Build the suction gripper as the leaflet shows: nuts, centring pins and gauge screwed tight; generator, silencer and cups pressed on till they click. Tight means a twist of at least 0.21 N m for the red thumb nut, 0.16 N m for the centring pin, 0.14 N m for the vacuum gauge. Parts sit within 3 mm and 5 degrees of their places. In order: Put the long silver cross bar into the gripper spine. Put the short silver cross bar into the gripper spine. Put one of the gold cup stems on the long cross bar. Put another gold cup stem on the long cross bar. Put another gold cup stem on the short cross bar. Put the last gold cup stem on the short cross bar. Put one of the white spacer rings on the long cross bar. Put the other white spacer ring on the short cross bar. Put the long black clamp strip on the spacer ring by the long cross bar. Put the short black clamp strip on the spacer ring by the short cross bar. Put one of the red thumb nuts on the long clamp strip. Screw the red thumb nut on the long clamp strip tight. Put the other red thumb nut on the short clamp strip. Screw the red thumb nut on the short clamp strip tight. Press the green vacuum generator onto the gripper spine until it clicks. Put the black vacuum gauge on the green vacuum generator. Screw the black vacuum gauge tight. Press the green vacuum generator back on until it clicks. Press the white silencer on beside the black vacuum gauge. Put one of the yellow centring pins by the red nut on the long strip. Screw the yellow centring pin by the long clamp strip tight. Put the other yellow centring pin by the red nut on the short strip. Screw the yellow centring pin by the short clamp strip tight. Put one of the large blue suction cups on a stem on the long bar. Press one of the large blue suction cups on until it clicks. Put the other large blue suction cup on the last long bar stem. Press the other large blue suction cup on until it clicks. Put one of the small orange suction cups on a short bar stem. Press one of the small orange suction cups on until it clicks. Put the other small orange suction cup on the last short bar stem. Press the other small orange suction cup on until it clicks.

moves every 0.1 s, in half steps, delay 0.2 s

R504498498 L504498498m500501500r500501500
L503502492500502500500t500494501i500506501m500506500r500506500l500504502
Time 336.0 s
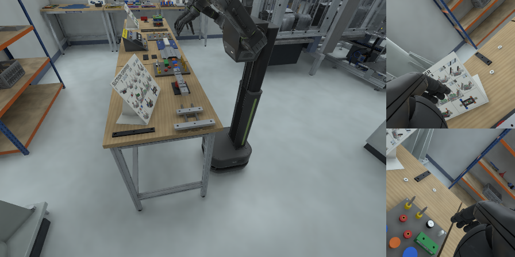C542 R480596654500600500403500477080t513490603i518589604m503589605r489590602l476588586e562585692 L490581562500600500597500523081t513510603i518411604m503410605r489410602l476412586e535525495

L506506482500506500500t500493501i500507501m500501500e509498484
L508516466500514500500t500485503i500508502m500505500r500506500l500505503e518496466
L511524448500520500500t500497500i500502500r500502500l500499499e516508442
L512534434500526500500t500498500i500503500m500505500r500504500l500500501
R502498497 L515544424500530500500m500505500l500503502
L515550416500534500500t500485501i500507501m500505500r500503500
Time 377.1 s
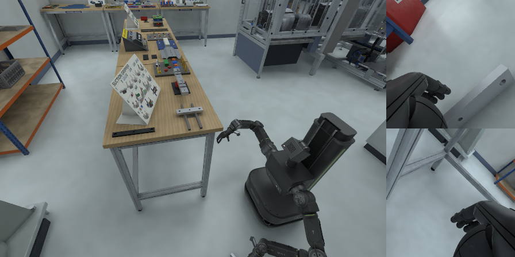C542 R574791527500600500403500477080t513490603i518589604m503589605r489590602l476588586e656779564 L601882324500600500577500564081t513510603i518412604m503410605r489410602l477412585e684805316

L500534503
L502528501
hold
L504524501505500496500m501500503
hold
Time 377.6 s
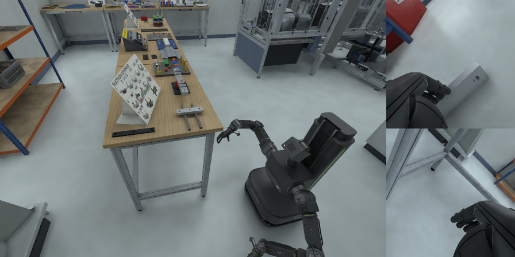C542 R574791527500600500403500477080t513490603i518589604m503589605r489590602l476588586e656778564 L601886324498600497576504564081t513510603i518412604m503410603r489410602l477412585e683808317

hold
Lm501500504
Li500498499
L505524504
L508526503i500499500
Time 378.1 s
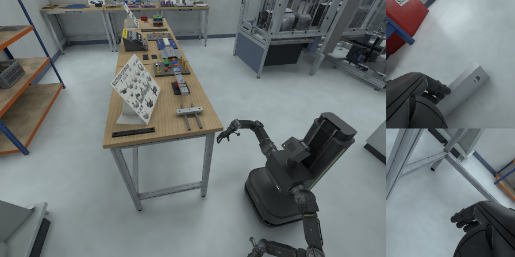C542 R574791527500600500403500477080t513490603i518589604m503589605r489590602l476588586e656778564 L601886324496600497576505564081t513511603i518412604m503411604r489410602l477412585e683808317

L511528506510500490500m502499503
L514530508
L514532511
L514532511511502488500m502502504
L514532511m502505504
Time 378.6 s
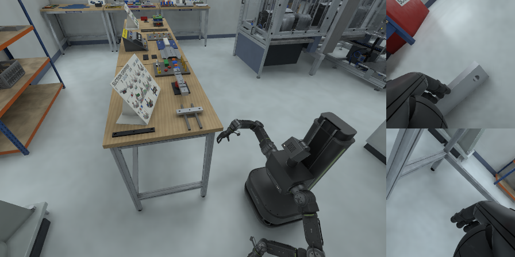C542 R574791527500600500403500477080t513490603i518589604m503589605r489590602l476588586e656778564 L602886325496600497576505565081t513511603i518411604m503406604r489410602l477412585e684808318

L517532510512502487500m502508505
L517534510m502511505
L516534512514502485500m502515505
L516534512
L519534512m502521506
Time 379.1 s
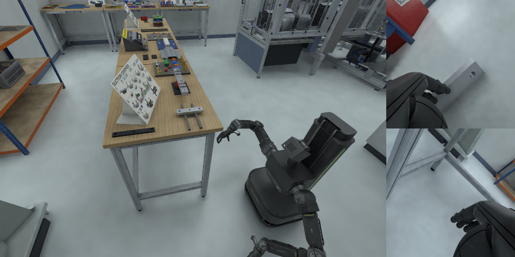C542 R574791527500600500403500477080t513490603i518589604m503589605r489590602l476588586e656778564 L604887327496600497576505564081t513511603i518411604m503397603r489410602l477412585e685808318

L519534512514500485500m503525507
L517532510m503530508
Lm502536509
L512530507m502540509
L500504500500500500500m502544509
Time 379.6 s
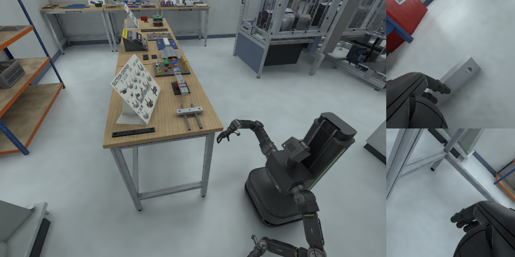C542 R574791527500600500403500477080t513490603i518589604m503589605r489590602l476588586e656778564 L606888328497600498576504564081t513511603i518411604m503390599r489410602l477412585e686808318

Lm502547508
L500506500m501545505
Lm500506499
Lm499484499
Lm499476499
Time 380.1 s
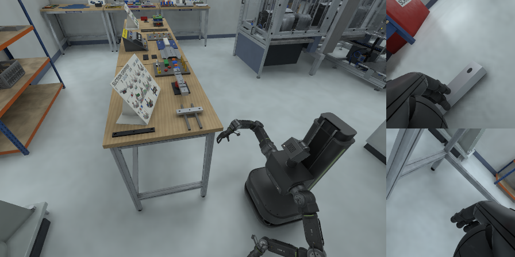C542 R574791527500600500403500477080t513490603i518589604m503589605r489590602l476588586e656779564 L606889328496600496576505565075t513510603i518411604m505435607r489410602l477412585e686809318

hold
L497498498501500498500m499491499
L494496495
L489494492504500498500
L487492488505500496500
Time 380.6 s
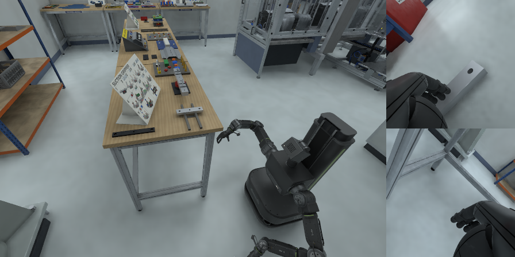C542 R574791527500600500403500477080t513490603i518589604m503589605r489590602l476588586e656778564 L605888328498600498576503565081t513510603i518411604m503411606r489410602l477412585e685808318

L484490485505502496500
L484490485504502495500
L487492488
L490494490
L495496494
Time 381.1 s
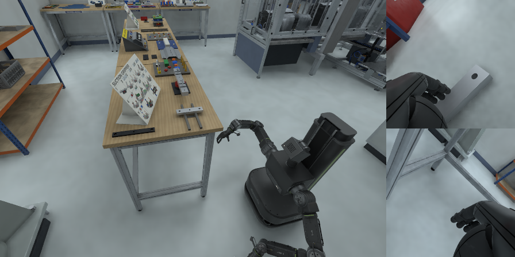C542 R574791527500600500403500477080t513490603i518589604m503589605r489590602l476588586e656778564 L602886325501600501577499564081t513510603i518411604m503411606r489410602l477412585e683807317

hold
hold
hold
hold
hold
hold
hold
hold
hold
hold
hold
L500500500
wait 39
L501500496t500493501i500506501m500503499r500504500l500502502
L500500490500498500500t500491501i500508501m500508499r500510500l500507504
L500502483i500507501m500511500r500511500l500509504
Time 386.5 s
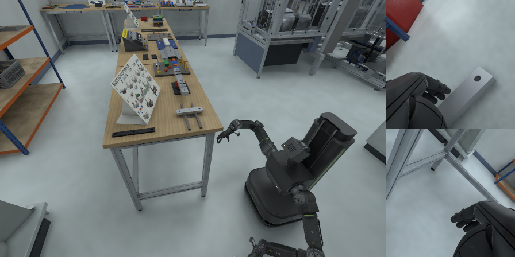C542 R574791527500600500403500477080t513490603i518589604m503589605r489590602l476588586e656778564 L602886324501600501577499564081t513509604i518412605m503411606r489411602l477412586e683807317

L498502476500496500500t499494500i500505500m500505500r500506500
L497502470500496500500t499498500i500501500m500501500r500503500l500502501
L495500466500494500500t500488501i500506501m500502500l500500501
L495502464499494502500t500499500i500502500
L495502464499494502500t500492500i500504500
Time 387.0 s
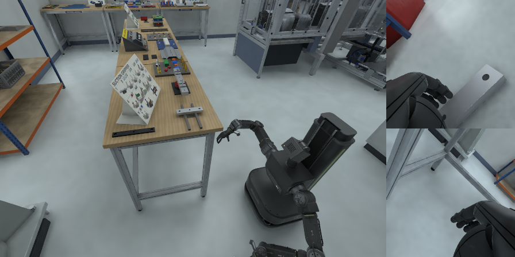C542 R574791527500600500403500477080t513490603i518589604m503589605r489590602l476588586e656778564 L601887319501600501575499566066t512499605i518421606m503420605r489421602l477420590e683806317

L495502464499494502500t500504499i500499499
L495502466
L498502473500496500500t500505500
L499500482
L500498490
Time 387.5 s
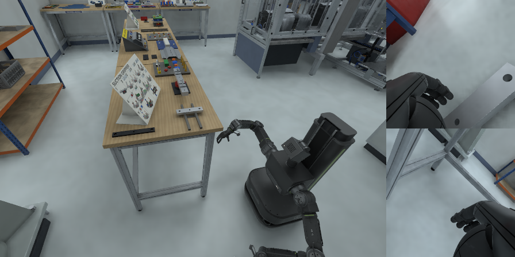C542 R574791527500600500403500477080t513490603i518589604m503589605r489590602l476588586e656778564 L600887312500600501573499569063t512498604i518422605m503422605r489421602l477422591e682806317

hold
hold
L500500500
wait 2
L500504500
L500510500499500502500
L502518501
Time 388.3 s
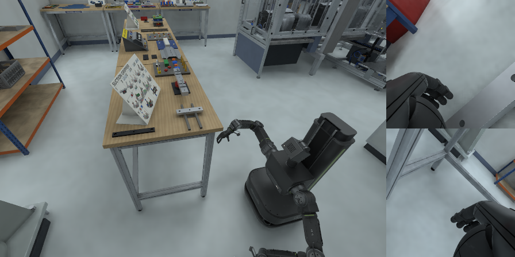C542 R574791527500600500403500477080t513490603i518589604m503589605r489590602l476588586e656778564 L600887310500600501572499569064t512499605i518422605m503422605r489421602l477422591e682806316

L502524501
L500522500
L499518502
hold
hold
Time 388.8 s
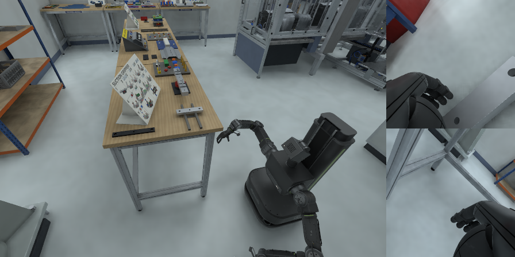C542 R574791527500600500403500477080t513490603i518589604m503589605r489590602l476588586e656778564 L600892311500600500572500569064t512499605i518422605m503422605r489421602l477422591e681809318

hold
hold
L500502500
L500504500
L500506500
L500506500
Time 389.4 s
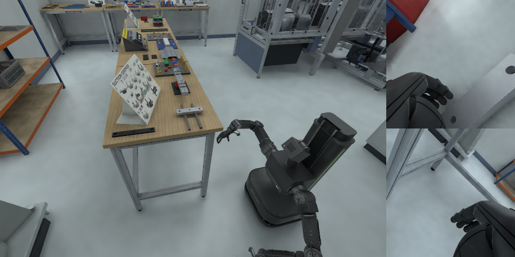C542 R574791527500600500403500477080t513490603i518589604m503589605r489590602l476588586e656778564 L600893311500600500572500569064t512499605i518422605m503422605r489421602l477422591e681810318

L500506500
L500506500
L500504500
L500504500
L500504500
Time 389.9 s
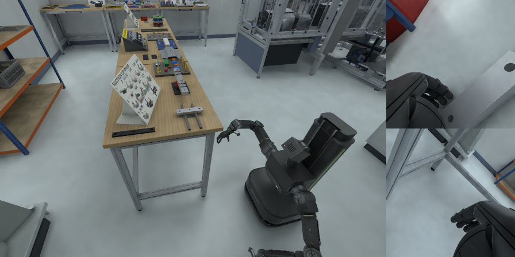C542 R574791527500600500403500477080t513490603i518589604m503589605r489590602l476588586e656778564 L600894311500600500572500569064t512499605i518422605m503422605r489421602l477422591e681811319

L500506500
hold
L500500500
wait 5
L500498500t500499500i500503500m500501500r500502500l500501500
Lt500496500i500506500m500505500r500506500l500505501
Li500507500
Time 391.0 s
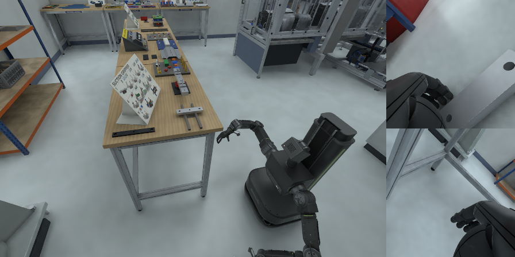C542 R574791527500600500403500477080t513490603i518589604m503589605r489590602l476588586e656778564 L600895311500600500572500569064t512499605i518423605m503422605r489422602l477423591e681811319

Lt500496500i500506500m500505500r500505500l499504500
L500498500t500496500i500506500m500505500r500505500l499500499
Lt500496500i500506500m500505500r500505500l499499499
Lt500496500i500505500m500505500r500505500l499498498
Lt500496500i500505500m500505500r500505500
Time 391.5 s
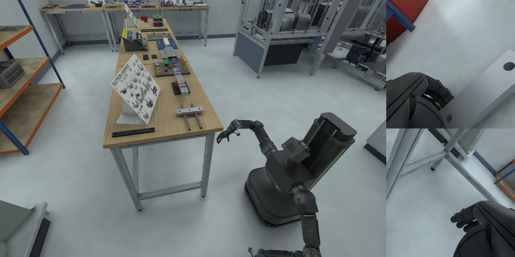C542 R574791527500600500403500477080t513490603i518589604m503589605r489590602l476588586e656778564 L600895311500600500572500569049t513493605i518433605m503430605r489430602l478432593e681811319

Lt500495500i500500501m500505500r500505500
Lt500495500i500499500m500505500r500505500l500502499
Lt500495500m500501500r500502500l500505500
Lt500495500m500499500r500499500l500506500
Lt500496500l500506500
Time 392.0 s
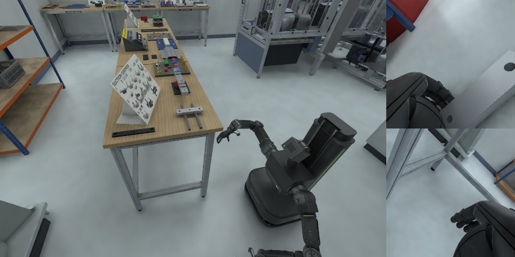C542 R574791527500600500403500477080t513490603i518589604m503589605r489590602l476588586e656778564 L600895311500600500572500569040t513487605i518434605m503436605r489436602l477433592e681811319

Li500502500m500502500r500501500
Lt501491499i500505500m500504500r500501500
Lt501486497i500508499m500506499r500502500
Lt501486497
Lt501484497i499508499m500507499r500502500l500502500
hold
Lr500502500
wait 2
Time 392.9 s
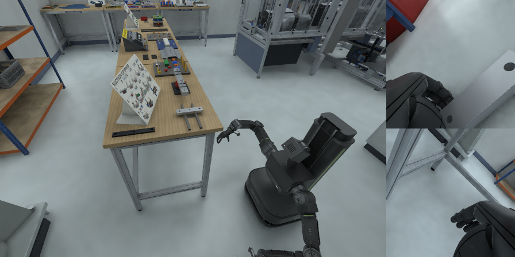C542 R574791527500600500403500477080t513490603i518589604m503589605r489590602l476588586e656778564 L600895311500600500572500569035t513484605i517436605m503436606r489436602l477440592e681811319

L501496498
L500492500
L500488500
L500482500
L500478500
L500476500
L500474500
L500474500
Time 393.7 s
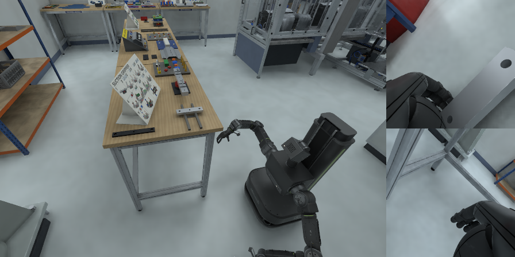C542 R574791527500600500403500477080t513490603i518589604m503589605r489590602l476588586e656778564 L600892311500600500572500569035t513484605i517436605m503436606r489436602l477440592e682809318

L500480500
L500486500t499485497i501508499m500506498r501503499
L500490500
hold
Lr500501500
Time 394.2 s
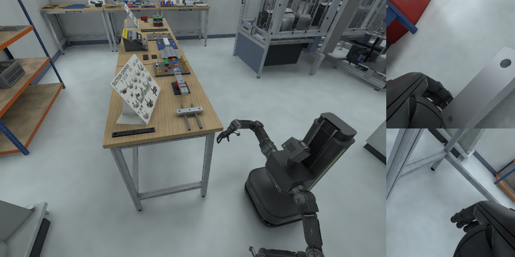C542 R574791527500600500403500477080t513490603i518589604m503589605r489590602l476588586e656778564 L600889311500600500572500569035t513484605i518436605m503436606r490437602l477440592e682807317

hold
hold
hold
hold
hold
hold
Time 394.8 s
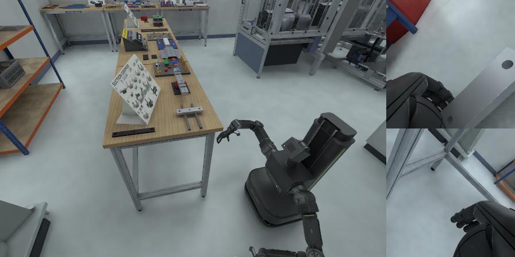C542 R574791527500600500403500477080t513490603i518589604m503589605r489590602l476588586e656778564 L600888311500600500572500569035t512484605i518436605m503436606r490436602l477440592e682807317

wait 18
L500488500499502502500
L502480501499508502500
L500466503500514500500
L500456503500520500500
L498446503500524500500
L498442506500528500500
